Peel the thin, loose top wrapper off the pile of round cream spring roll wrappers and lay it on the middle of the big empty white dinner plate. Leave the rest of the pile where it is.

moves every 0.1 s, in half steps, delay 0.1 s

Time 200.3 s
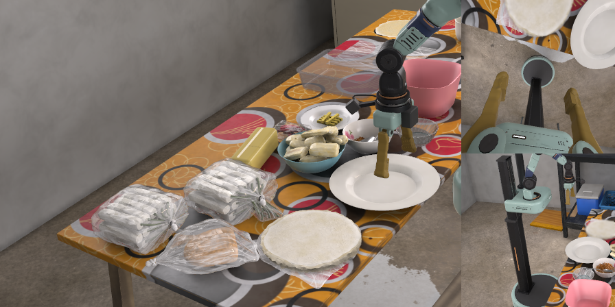C529 R555696577500600500564500577100e592606562

hold
R500504500
R500516500e500516500
R500532500e500534500
R500546500e500544500
R500554500e495546502
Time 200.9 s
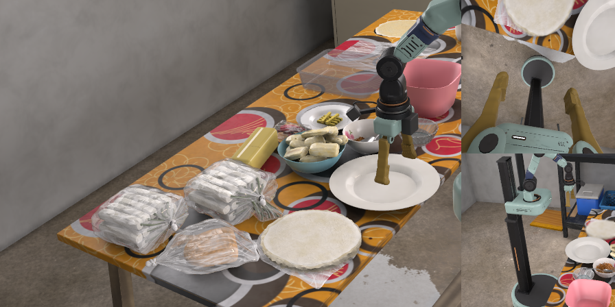C529 R555701577500600500564500577100e592609562

R500550500e497544501
R500544500e500542500
R500540500e500542500
R502540501e500542500
R502540501e503540499
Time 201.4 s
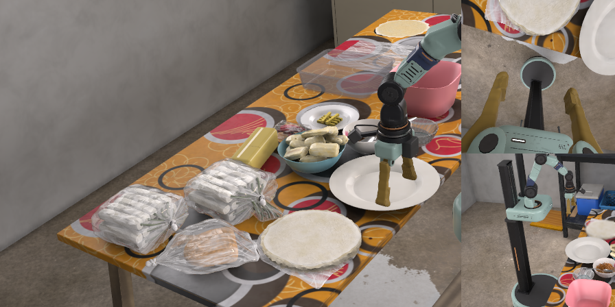C529 R555714577500600500564500577100e591621562

R500538500e503540499
R500528500e506538496
R500514500e506524496
hold
hold
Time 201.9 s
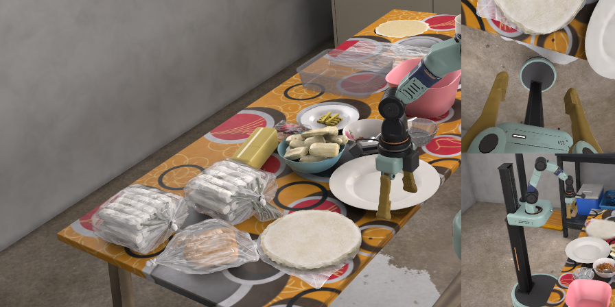C529 R555721577500600500564500577100e593631562

hold
hold
R475502519500512500494
R451504541500526500486
R436508554500534500500
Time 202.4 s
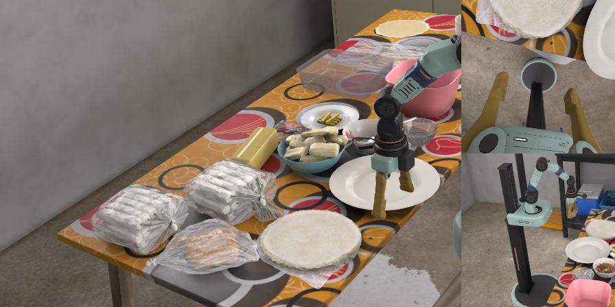C529 R551721579500600500568500573100e591632563

R429512559500536500477
R427516560502536501500
R427524560501536503481
R427536560503534504500
R429548559503530504493
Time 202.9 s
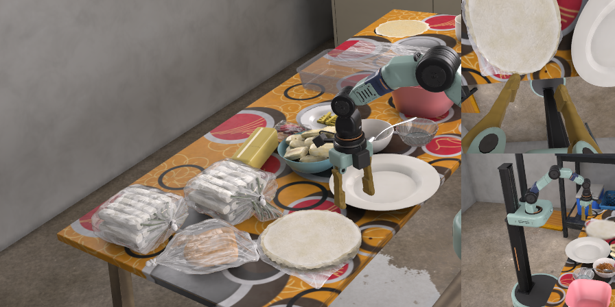C529 R533725595501600499588500547062e575644573

R444566546501520503500
R460582532501510503500
R477580520
R489566510
R494540504
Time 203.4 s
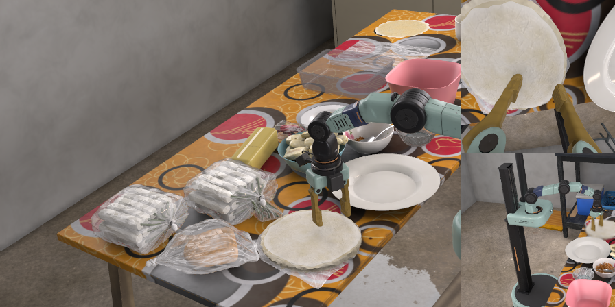C529 R522744604501600499593500536056e565669581

hold
R499502502502500501500
hold
hold
R500502500
R500504500
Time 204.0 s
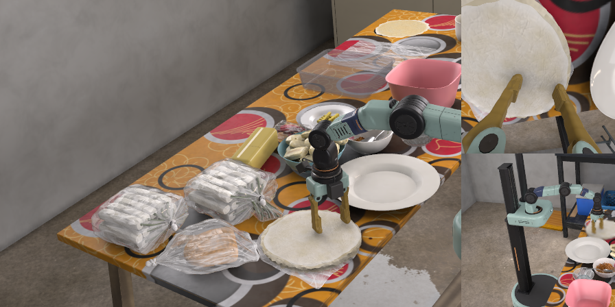C529 R522747604500600500593500536056e564672581

R500506500
R500508500
R500508500
R500506500
R500500500
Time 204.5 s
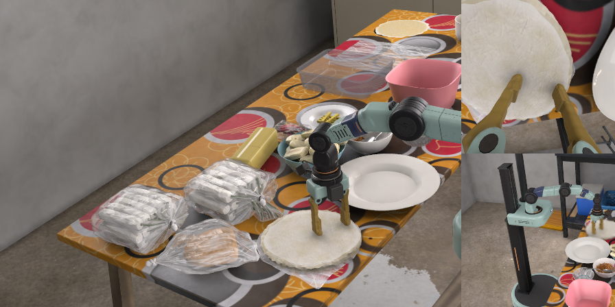C529 R522749604500600500593500536056e564673581

hold
hold
hold
hold
hold
R502500501500500500495
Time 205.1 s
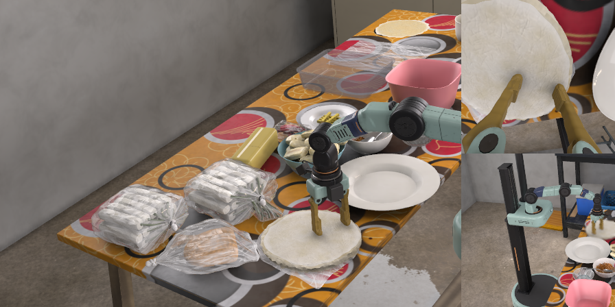C529 R522749604500600500593500536056e564673581

R502502501500500500490
R504502502
R504502502500500500490
R504502502
R504502502500500500490
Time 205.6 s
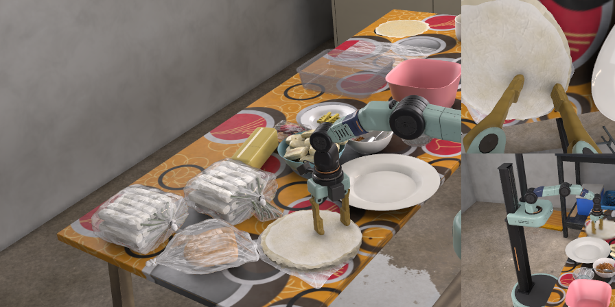C529 R522749604500600500593500536046e564672581

R502502501500500500490
R502502501500500500490
R504502502500500500490
R504500502500500500490
R504500502500500500490
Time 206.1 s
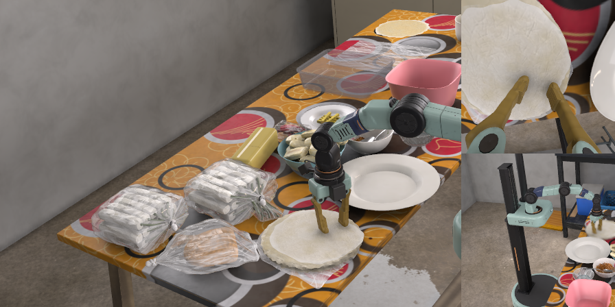C529 R523749605500600500593500536030e564671581

R501500503500500500488
R502500501
R504500502500502500486
R504502502
R504502502500500500500
